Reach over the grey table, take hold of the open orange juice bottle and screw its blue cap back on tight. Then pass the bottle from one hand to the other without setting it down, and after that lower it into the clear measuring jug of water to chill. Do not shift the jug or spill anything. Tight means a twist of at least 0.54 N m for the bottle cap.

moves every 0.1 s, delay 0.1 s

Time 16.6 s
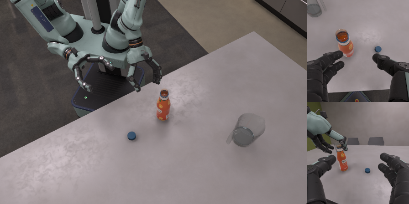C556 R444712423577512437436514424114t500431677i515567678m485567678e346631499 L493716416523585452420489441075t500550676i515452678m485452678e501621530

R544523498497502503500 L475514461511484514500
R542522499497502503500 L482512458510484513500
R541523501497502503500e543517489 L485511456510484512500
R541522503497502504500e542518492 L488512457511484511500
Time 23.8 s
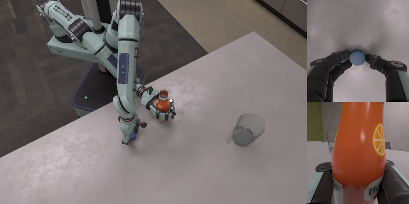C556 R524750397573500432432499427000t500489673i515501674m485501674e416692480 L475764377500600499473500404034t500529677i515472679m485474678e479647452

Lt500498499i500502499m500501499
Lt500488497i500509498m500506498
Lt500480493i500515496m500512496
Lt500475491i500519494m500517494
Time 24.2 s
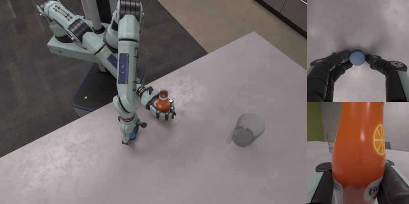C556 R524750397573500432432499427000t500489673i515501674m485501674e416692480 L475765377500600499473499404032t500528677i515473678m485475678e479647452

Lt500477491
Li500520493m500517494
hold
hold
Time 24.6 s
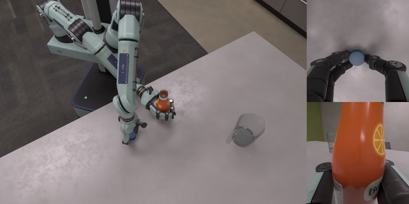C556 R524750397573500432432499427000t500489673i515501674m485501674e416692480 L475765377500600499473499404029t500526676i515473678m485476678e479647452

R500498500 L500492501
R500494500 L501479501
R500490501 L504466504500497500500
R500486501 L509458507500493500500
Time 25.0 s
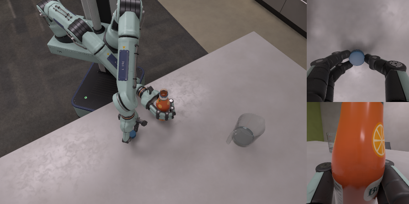C556 R524750397573500432432499427000t500489673i515501674m485501674e415692480 L476759377500600499474499403029t500526676i515473678m485476678e479645453

R500486501500498500500 L513453510500487500500
R501487500501496501500 L516450512501482500500
R500490499501496501500 L517449513501479500500
R500491500500495501500 L518449513501478500500
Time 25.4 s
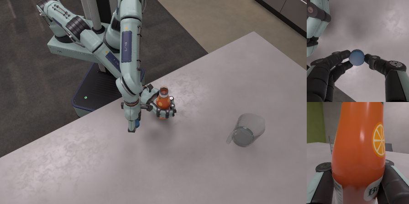C556 R525745398576500435435499424000t500489673i515501674m485501674e414689480 L482739381500600499495499400029t500526676i515473678m485476678e480636463

R500491501500495501500 L518450513501477500500
R501491501501495500500 L517450513501477500500
R501492501501495500500 L516454512501480500500
R501493501501496501500 L514461510501483500500
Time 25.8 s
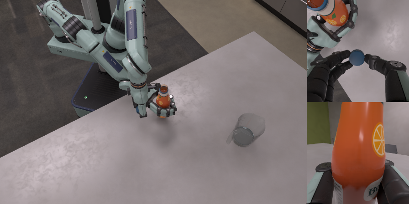C556 R526742398580500440440500420000t500489673i515501674m485501674e411687478 L490717387500600499528499404029t500526676i515473678m485476678e482630473

R501494500500497501500 L512466509501485500500
R501494501500497501500 L513469510501486500500e496494508
R500494501501496501500 L516471511501486499500e490494507
R501494501501496501500 L516472512501486499500e487494506
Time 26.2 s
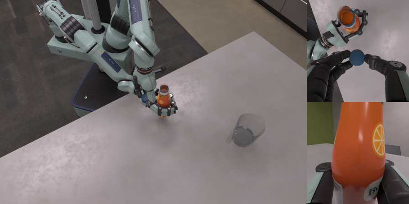C556 R526740398583500444444499417000t500489673i515501674m485501674e409687476 L496703391499600499548500412029t500526676i515473678m485476678e483626479

R500495500501497501500 L519474514501485500500e488495506
R501494501501497501500 L523478517501485500500e489495507
R501494501500496501500 L525481519500485500500e490495507
R501493502500496501500 L525486519500486500500e491496505
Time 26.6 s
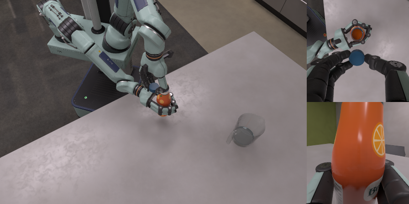C556 R527738399585501448448499415000t500489673i515501674m485501674e406686475 L505692398500600500566500425029t500526676i515473678m485476678e478624482

R501494501501496501500 L525491518501487500500e491497503
R501494501501497501500 L521496516501489499500e493498500
R501496501500498501500 L514499511501493499500e495499500
R501496501500498500500 L507500506501496500500e497500498
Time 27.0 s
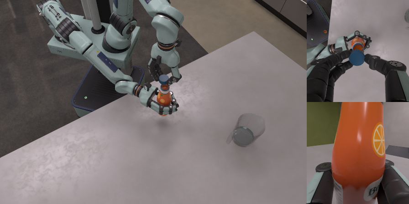C556 R527736399588501452452499412000t500489673i515501674m485501674e404686474 L514689405500600500579500438029t500526676i515473678m485476678e475622485

Le498500498
R499499500
hold
hold
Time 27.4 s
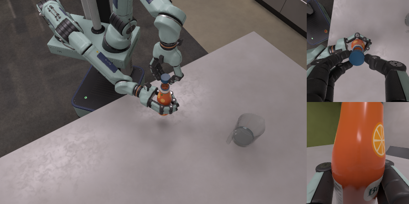C556 R528735399588500453453499412000t500489673i515501674m485501674e404687473 L516689405499600500580501440029t500526676i515473678m485476678e474622484

hold
hold
L499502501498500498500e490498503
L499504502496500497500e482496505
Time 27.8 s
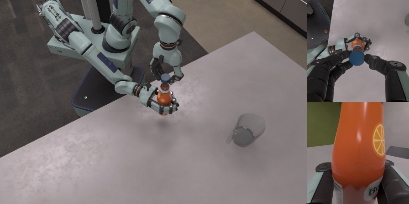C556 R528735399588500453453499412000t500489673i515501674m485501674e404687473 L516689405500600500580500440029t500526676i515473678m485476678e474622484

L497505503495500498500e481496507
L498504503495500498500e483496507
L499505503496500498500e485496507
L498505503496500498500e486497506
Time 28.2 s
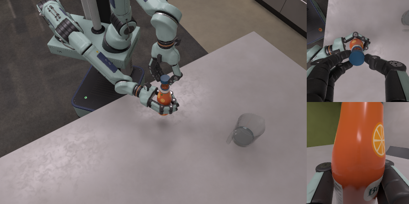C556 R528735399589500453453499411000t500489673i515501674m485501674e404687473 L515692406503600493580493440029t500526676i515473678m485476678e467620487

L498505502496500498500e486497506
L499504502496500498500e487498505
L500504502e489499501
L500505501499500499500e491501497
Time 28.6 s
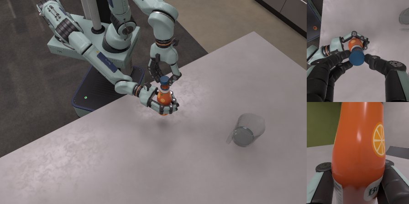C556 R528735399589500453453499411000t500489673i515501674m485501674e404687473 L515694407506599487580488441029t500526676i515473678m485476678e461619489

L500505500e492502495
L500504500e492503494
L500502499e493504493
L501502498e494504492
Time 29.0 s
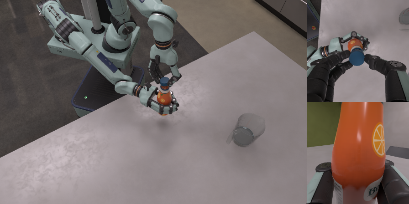C556 R528735399588500453453499412000t500489673i515501674m485501674e404687473 L515696407506599487580487441029t500526676i515473678m485476678e458620487

L501501497e495504491
L501501496e495504490
L501501497502500501500e497506488
L501502499503500502500e499507486
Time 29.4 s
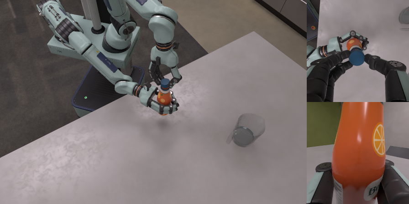C556 R528735399588500453453500412000t500489673i515501674m485501674e404687473 L515697405506599487580488441029t500526676i515473678m485476678e455622484

L501503499505500502500e501508484
L500503500506500503500e503509482
L500503500506500503500
L500503500506500503500e503510483
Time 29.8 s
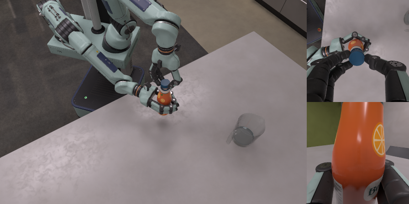C556 R528735399588500453453500412000t500489673i515501674m485501674e404687473 L516698405502600495580495440029t500526676i515473678m485476678e455625477

L499503500
L499503500e495506491
hold
hold
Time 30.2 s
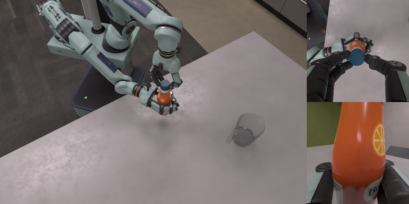C556 R528735399589500453453499411000t500489673i515501674m485501674e404687473 L515699405500600500580500440029t500526676i515473678m485476678e455628471

hold
hold
L499500500500507499500
L499500500500518499500
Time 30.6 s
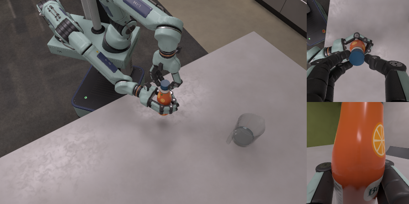C556 R528735399589500453453499411000t500489673i515501674m485501674e404687473 L515699405500600500579500439029t500526676i515473678m485476678e455629471

L499500500500526500500
L500500500499528500500
L500500500499529500500
L499500501500529500500
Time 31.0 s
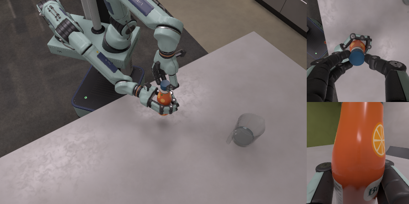C556 R528735399588500453453500412000t500489673i515501674m485501674e404687473 L515699405500600500552500414029t500526676i515473678m485476677e460626475

L499500501500528500500
L499500500499528500500
L499500501499529500500
L499500501499529500500
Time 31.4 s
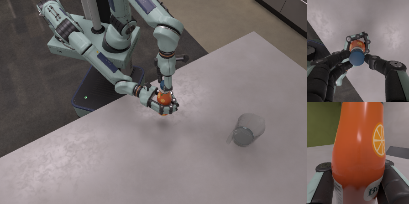C556 R528735399588500453453499412000t500489673i515501674m485501674e404687473 L515699405500600500511500401029t500526676i515473678m485476677e466624479

L499501500500528500500
L500501500500528500500
L499500500499528500500
L499500501499528500500
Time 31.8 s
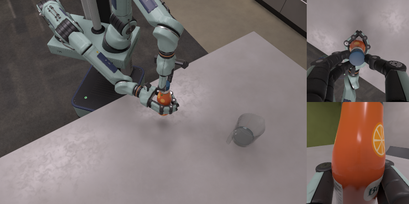C556 R528736399589500453453500411000t500489673i515501674m485501674e404687473 L515700405500600500464500407029t500526676i515473678m485476677e473622484

L499501501499528500500
L499501501499529500500
L500501501500529500500
L500501501500528501500
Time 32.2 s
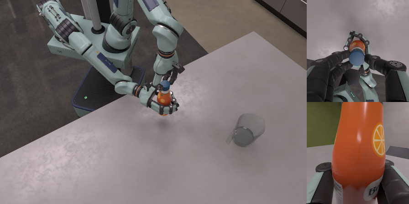C556 R528736399589500454454500411000t500489673i515501674m485501674e404687473 L515700406500600500432500426029t500526676i515473678m485476677e476622486

L499501500500528501500
L499501501499528500500
L499501501499528500500
L500501501500528501500
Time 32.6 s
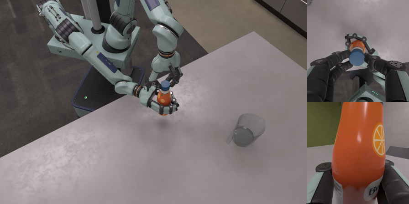C556 R528735399589500454454500411000t500489673i515501674m485501674e404687473 L515700406500600499406500465029t500526676i515473678m485476677e481622488

L500502501500529501500
L500502501500529501500
L499502502500528500500
L499502501500528500500
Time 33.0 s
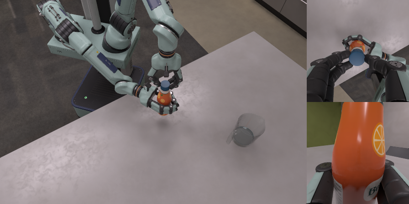C556 R528736399589500454454500411000t500489673i515501674m485501674e404687473 L515700406500600500400500502029t500526676i515473678m485477677e483622489

L500502501500528501500
L500502501501528501500
L500503501501525501500
L499503501500518500500
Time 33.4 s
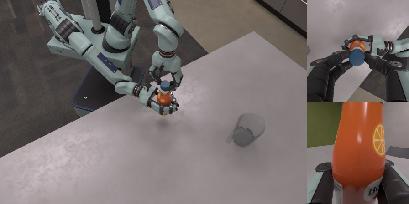C556 R528736399589499453453500411000t500489673i515501674m485501674e404687473 L515700406500600500410500543029t500526676i515473678m485477677e485622490

L499503501500511500500
L499503501501509501500
L500503500501509501500
L500503501500509500500
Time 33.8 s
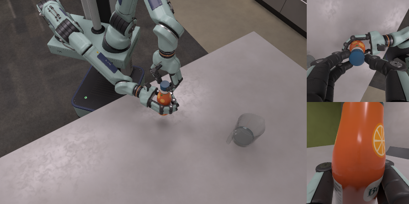C556 R528736399588499453453500412000t500489673i515501674m485501674e404687473 L515700406500600500419500559029t500526676i515473678m485477677e486622490

L499503502500509500500
L499503501501509501500
Rt500514493i500493497m500493497 L500503500501509501500
L500503501501509500500
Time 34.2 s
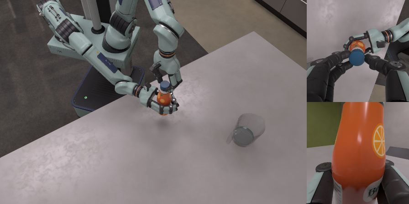C556 R528736399588499453453500412000t500489673i515501674m485501674e404688473 L515700406500600500428500570029t500526676i515473678m485477677e486622490

L499503502500509500500
L499503501500509500500
L500503501501509500500
L500503501501509500500
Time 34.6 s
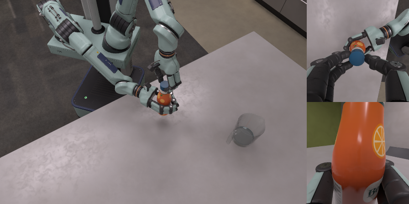C556 R528736399588499453453500412000t500489673i515501674m485501674e404688473 L516701406500600500440500580029t500526676i515473678m485477677e487622491

L500503501501509501500
L500504501501509501500
L500504501501509500500
L499503501500509500500
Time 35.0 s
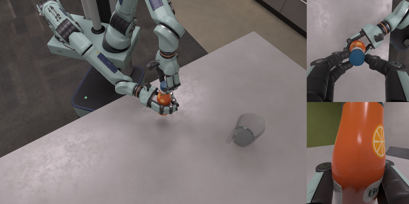C556 R528736399588499453453499412000t500490673i515501674m485501674e404688473 L516701406500600500451500587029t500526676i515473678m485477677e487622490

L499503501500509500500
L500503501501509500500
L500503501501509500500
L500503501501509500500
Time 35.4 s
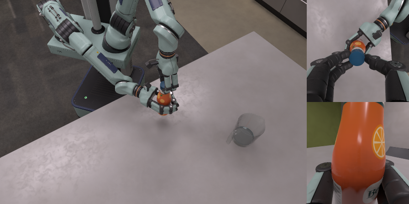C556 R528736399588499453453500412000t500490673i515501674m485501674e404688473 L516701406500600500464500593029t500526676i515473678m485477677e487622490

L500503501501509500500
L500504501500509500500
L500504501500509500500
L500503501501509500500
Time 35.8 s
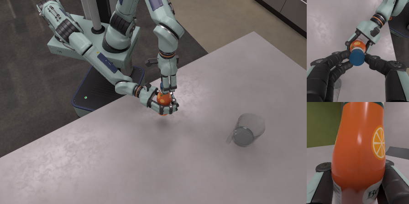C556 R528736399588499453453500412000t500490673i515501674m485501674e404688473 L516701406500600500478500597029t500526676i515473678m485477677e488622491

L500502501501509500500
L500503501501509500500
L500503501500509500500
L500504501500509500500
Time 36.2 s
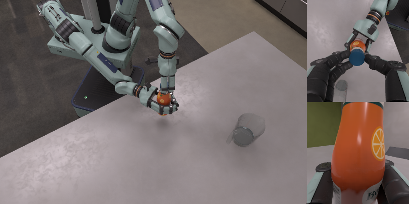C556 R528735399588499453453499412000t500490672i515501674m485501674e404687473 L516701406500600500492500600029t500526676i515473678m485477677e488623490

L500504501501509500500
L500504501501509500500
L499504500501509500500
L500504501500509500500
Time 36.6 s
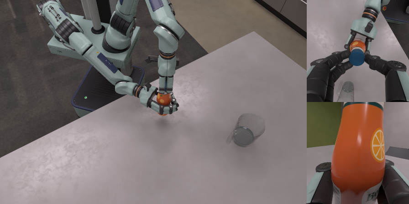C556 R528736399588499453453499412000t500490672i515501674m485501674e404688473 L516702406500600500506500600029t500526676i515473678m485477677e488623490

L500503501500509500500
L500503501501509500500
L500504501501509500500
L500504501500509500500
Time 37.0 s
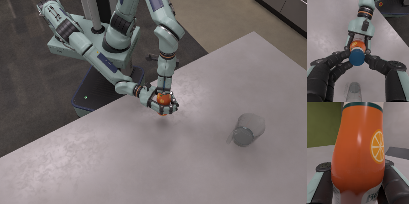C556 R528736399588499453453499412000t500490672i515501674m485501674e404688473 L516702406500600500520500598029t500526676i515473678m485477677e489623490

L500504501500509500500
L500504501501509500500
L499504500501509500500
L500503500500509500500
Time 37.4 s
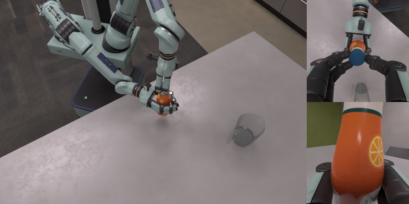C556 R528735399588499453453499412000t500490672i515501674m485501674e404687473 L516703406500600500534500594029t500526676i515473678m485477677e489623490

L500503501500509500500
L500504501501509500500
R500498500501500502500 L500505501501509499500
L500505500500509499500
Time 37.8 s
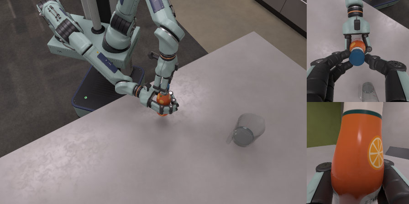C556 R528736399588499453453500412000t500490672i515501674m485501674e404688473 L516704406500600500549500587029t500526676i515473678m485477677e489623490

L500504501500509500500
L500504501501509500500
L500504500501509500500
L500504500500509500500
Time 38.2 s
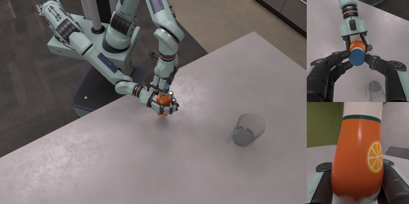C556 R528735399588499453453499412000t500490672i515501674m485501674e404687473 L516704406500600500561500579029t500526676i515473678m485477677e490623490

Rt500513495i500492497m500492497 L500503501500509500500
L500504501500509499500
L500504501500509499500
Ri500491496m500491496 L500505501501509500500
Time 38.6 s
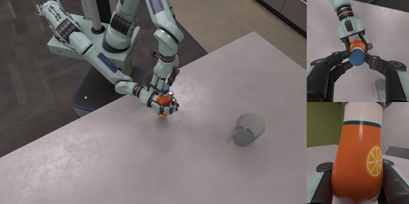C556 R528736399588499453453499412000t500490673i515502675m485501675e404687473 L516705406500600500570500571029t500526676i515473678m485477677e490623490

Rm500490496 L500505501501509500500
Rt500514494 L500505500501512500500
L500504501500519500500
L500504501500526499500
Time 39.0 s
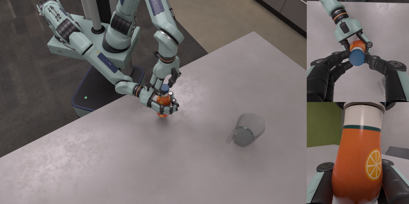C556 R528736399588499453453499412000t500490673i515501675m485501675e404687473 L516706405500600500582500557029t500526676i515473678m485477677e490623490

L500505501500528499500
L500505500501528500500
L501505500501528500500
L501504500500525499500
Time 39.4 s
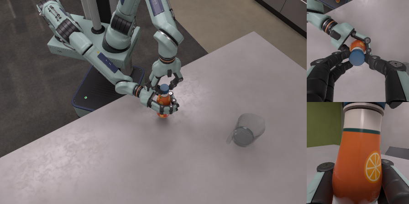C556 R528736399588499453453499412000t500490673i515501675m485501675e404687473 L516707405500600500598500519029t500526676i515473678m485477677e491624490

L500504501500514499500
hold
L501503501
hold
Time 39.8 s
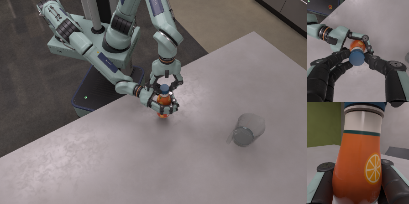C556 R528736399588499453453499412000t500490673i515501675m485501675e405687473 L516707405500600500600500501029t500526676i515473678m485477677e491624490

L501503501500502500500
L501504501500508500500
L500504501500514499500
Rm500489495 L500504501500516499500
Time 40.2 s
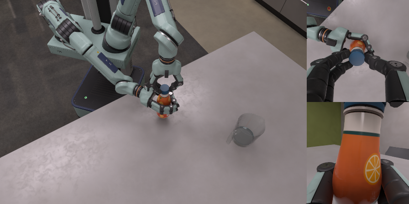C556 R528736399588499453453499412000t500490673i515501675m485501675e405687473 L516707405500600499600500493029t500526676i515473678m485477677e491624490

L500505501500517499500
L501505501501517500500
L501505501501517500500
L501504500500517499500
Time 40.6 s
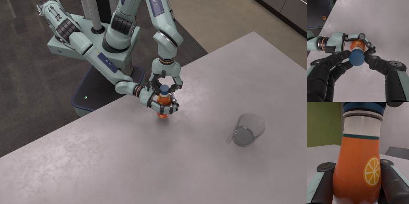C556 R528736399588499453453499412000t500490673i515501675m485501675e404687473 L516708405500600500595500467029t500526676i515473678m485477677e492624490

L500504500500517499500
Ri500490496 L500504501500517500500
L500504501500518500500
L500503500500518499500
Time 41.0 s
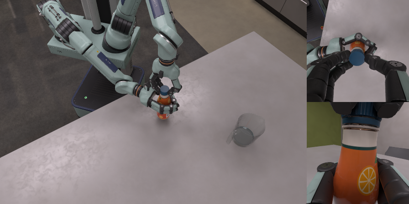C556 R528735399588499453453499412000t500491673i515501675m485501675e404687474 L515710405500600500583500444029t500526676i515473678m485477677e492624490

Rt500514493m500489495 L500502500500515499500
Ri500490495 L500500500499509500500
Rt500515493m500489495
Ri500489495
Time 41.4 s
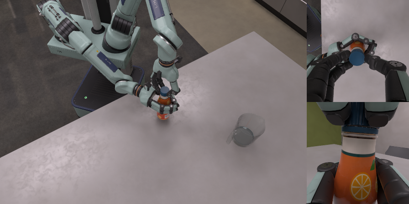C556 R528735399588501453453499412000t500491674i515500675m485501675e404686473 L516711405500600500572500430029t500526676i515473678m485477677e493624490

hold
R499501501t500512494i500491496m500490496
Rt500509496i500493497m500492497
Rt500507497i500495498m500494498
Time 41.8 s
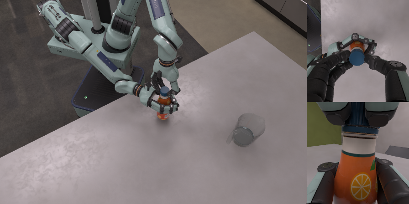C556 R528735399588501453453499412000t500491674i515500676m485501675e404686474 L516711405500600499572500431029t500527676i515473678m485476677e493624490

Rt500506498i500496498m500495498
Rt500505498m500496498
Ri500497499
Rt500505498m500496499
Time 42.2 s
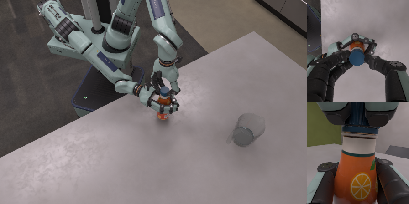C556 R528735399588501453453499412000t500490675i515501676m485501676e404686474 L516711405500600500572500431029t500527676i515473678m485476677e492624490

Rt500504498i500498499m500497499 L500498500
Rt500504499 L499494500
L499488500e506501504
L500482500e509501505
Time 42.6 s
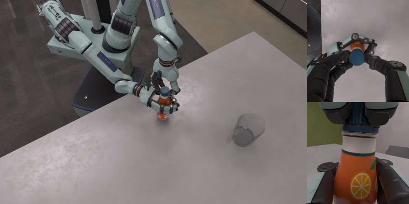C556 R528735399588501453453499412000t500490675i515501676m485502676e404686473 L515710405500600500572500430029t500527676i515473678m485476677e492624490

L501480501e508501505
L499479500e507501505
L499478500e508501504
L500480501e507501503
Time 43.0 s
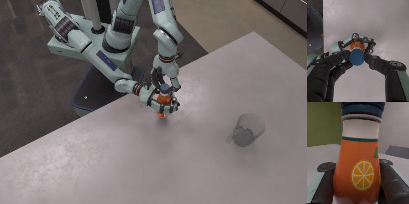C556 R528733399588502453453499412000t500489675i515501676m485503676e404685474 L515704405500600499572499430030t500527676i515473678m485476678e496625492

L500484501e506501502
L499488500
hold
hold
